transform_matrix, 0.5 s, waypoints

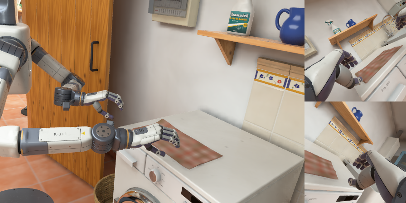R 565 -573 945, 76 -10 -64, 64 -8 77, 40, tips 15 20 124, 21 75 125, 4 75 125, -12 75 122, -28 77 110. L 462 -262 945, 74 -20 -65, -62 17 -76, 41, tips 15 -19 124, 21 -75 125, 4 -75 125, -12 -75 121, -27 -77 109. Base. Camera 203 -1236 1361, 37 87 -33, 93 -36 11
right matrix: 0.127 0.635 0.762 0.565 0.992 -0.083 -0.096 -0.573 0.002 0.768 -0.640 0.945; gripper: 0.040; thumb: 0.015 0.020 0.124; index: 0.021 0.075 0.125; middle: 0.004 0.075 0.125; ring: -0.012 0.075 0.122; little: -0.028 0.077 0.110
left matrix: -0.265 -0.624 0.735 0.462 -0.964 0.170 -0.203 -0.262 0.002 -0.763 -0.647 0.945; gripper: 0.041; thumb: 0.015 -0.019 0.124; index: 0.021 -0.075 0.125; middle: 0.004 -0.075 0.125; ring: -0.012 -0.075 0.121; little: -0.027 -0.077 0.109
base: 0.000 0.000 0.000

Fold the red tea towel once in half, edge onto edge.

right matrix: 0.127 0.636 0.761 0.558 0.992 -0.083 -0.096 -0.575 0.002 0.768 -0.641 0.952; gripper: 0.045; thumb: 0.015 0.017 0.124; index: 0.021 0.077 0.125; middle: 0.004 0.077 0.125; ring: -0.012 0.077 0.122; little: -0.028 0.079 0.110
left matrix: -0.264 -0.624 0.735 0.457 -0.965 0.169 -0.202 -0.264 0.002 -0.763 -0.647 0.952; gripper: 0.044; thumb: 0.015 -0.017 0.124; index: 0.021 -0.077 0.125; middle: 0.004 -0.077 0.125; ring: -0.012 -0.077 0.121; little: -0.027 -0.080 0.109
